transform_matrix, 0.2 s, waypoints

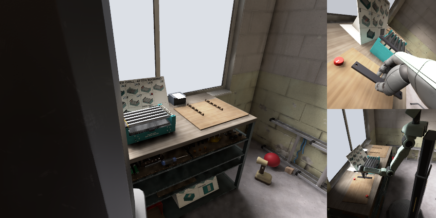R 594 121 83, 0 0 -100, 35 -94 0, 19, tips 19 36 149, 31 73 150, 9 74 150, -14 52 67. Base. Camera -275 -129 633, 88 -16 -44, -18 -98 -1
matrix: 0.938 0.348 0.001 0.594 0.348 -0.938 0.002 0.121 0.002 -0.002 -1.000 0.083; gripper: 0.019; thumb: 0.019 0.036 0.149; index: 0.031 0.073 0.150; middle: 0.009 0.074 0.150; ring: -0.014 0.052 0.067
base: 0.000 0.000 0.000

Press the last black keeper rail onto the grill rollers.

matrix: 0.938 0.348 -0.001 0.596 0.348 -0.938 0.001 0.113 -0.001 -0.001 -1.000 0.110; gripper: 0.004; thumb: 0.021 0.052 0.145; index: 0.030 0.065 0.148; middle: 0.008 0.067 0.147
